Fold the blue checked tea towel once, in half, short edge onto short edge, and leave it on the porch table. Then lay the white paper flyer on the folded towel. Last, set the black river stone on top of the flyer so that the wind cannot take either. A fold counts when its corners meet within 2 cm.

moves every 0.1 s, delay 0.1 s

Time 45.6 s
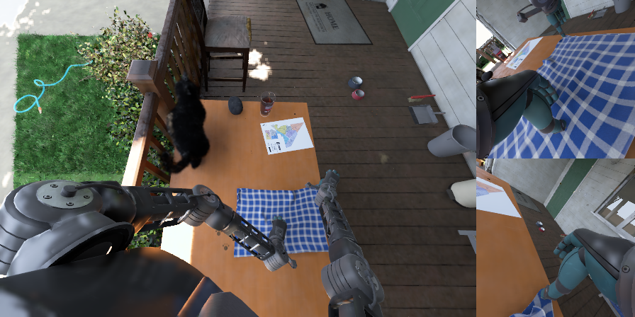C569 R617725308517596521564473572074t515500624i521589625m504589625r487590622e570625217 L551727245501600502461502408044t515483624i521424625m504423625r487430622e470639264

R500502497
Rt501512501
R500502497
Rt501511501
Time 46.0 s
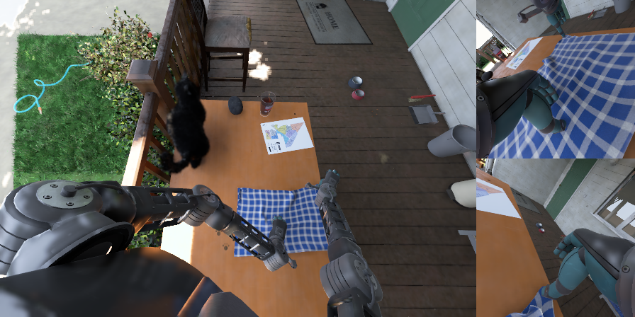C569 R617725309518596521564473572071t515503624i521589625m504589625r487590622e569625217 L551727245501600502461502408044t515483624i521424625m504423625r487430622e470639264

R500502497501500498500
hold
hold
hold
R498502495500501499500
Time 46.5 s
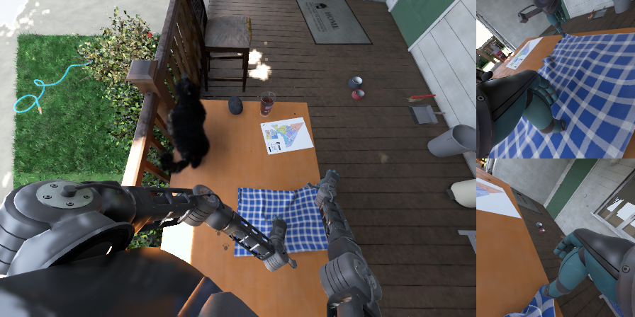C569 R617725309517596521564473572070t515504624i521589625m504589625r487590622e569625218 L551727245501600502461502408044t515483624i521424625m504423625r487430622e470639264

R495503493498502501500
R494503492498502502500
R494503493498502502500e509498493
R496502495498501501500t500501500e505498497
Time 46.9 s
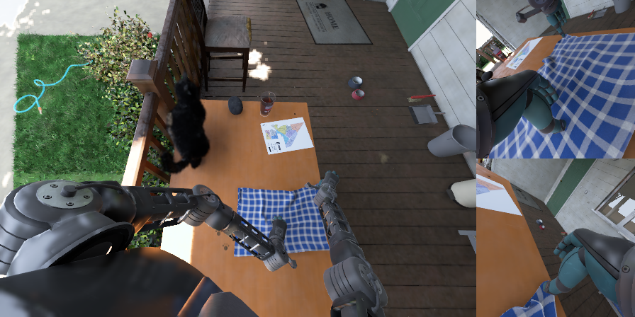C569 R615725307516597518566477571063t515511625i521589625m504589625r487590622e572625215 L551727245501600502461502408044t515483624i521424625m504423625r487430622e470639264

Rt500498500e501499499
Rt500496500
Rt500495500
Rt500494500
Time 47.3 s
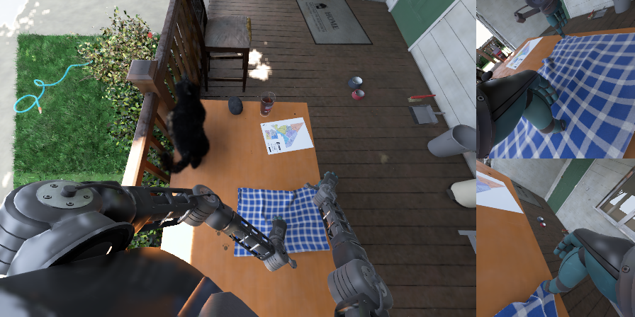C569 R614726306515598516567479571064t516511625i521589625m504589625r487590622e573625214 L551727245501600502461502408044t515483624i521424625m504423625r487430622e470639264

R499502498t500494500
R499502498t500494500
Rt499494500
R498499498t499494500 L496501500t500496500i500503500m500503500
R497490497t499494499 L496491502t501489499i500507499m500505499e490504504
R496483496 L497482508500498500500t501481497i499512498m500507499e484506506
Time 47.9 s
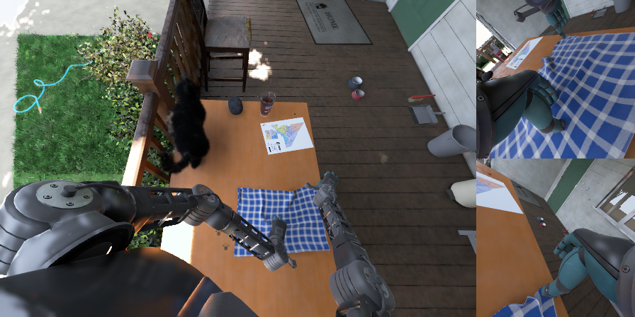C569 R614725305514598515567479571071t515503625i521589625m504589625r487590622e574625213 L550727245501600501461502408041t515481624i521425625m504425625r487430622e470639264

R494481496500501500500t500501500 L498479519500494500500t500502500i500499500m499500500r500496500e485504508
R491485496 L497483530500489500500r500495500e490501512
R488489496500502501500t500503500 L495488540500485500500t499511502m500496501
R490494496 L496493535500486500500
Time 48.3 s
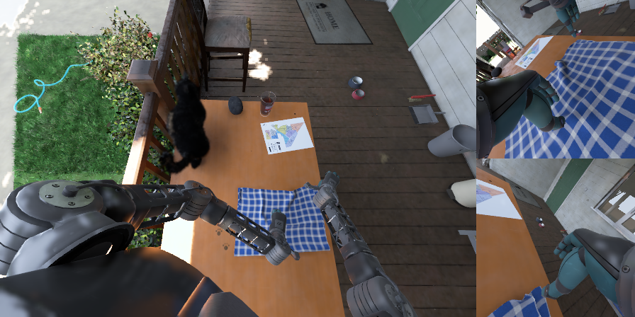C569 R610717303515598515568479570071t515503624i521589625m504589625r487590622e584622204 L549718257501600501474501403038t515479624i521426625m504426625r487426622e464640269

Rt500501500 L498497518
R499500500
R500500500
hold
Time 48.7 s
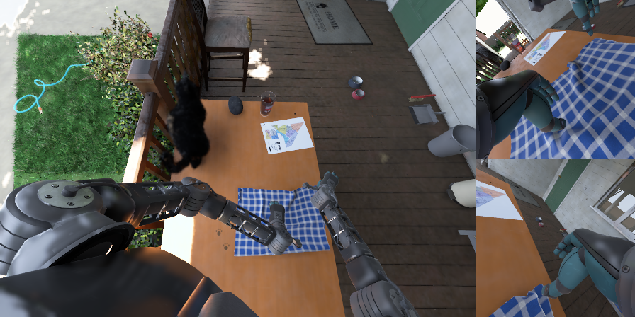C569 R609717303514598515569479570070t515504624i521589625m504589625r487590622e584622203 L548717261501600501480501402040t515481624i521426625m504426625r487425622e463640271

hold
R496498498 L498498515500495500500
R492496497500501500500 L496497530500489500500
R491495497 L496496538500487500500
R491495497499501500500 L496496537500487501500
